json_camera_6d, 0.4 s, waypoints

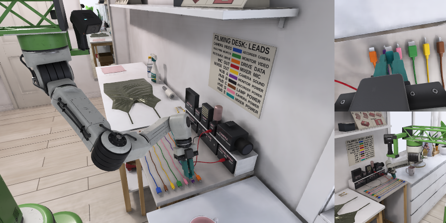R 94 266 864, 17 98 10, -92 19 -33, 15. Base. Camera 1492, -1 -88 -48
{"arm": {"position": [0.094, 0.266, 0.864], "rotation": [0.341, 0.034, -0.940, -0.925, 0.191, -0.329], "gripper": 0.015}, "base": [0.000, 0.000, 0.000]}

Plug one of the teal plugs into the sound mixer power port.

{"arm": {"position": [0.075, 0.252, 0.866], "rotation": [0.469, 0.001, -0.883, -0.853, 0.259, -0.452], "gripper": 0.000}, "base": [0.000, 0.000, 0.000]}
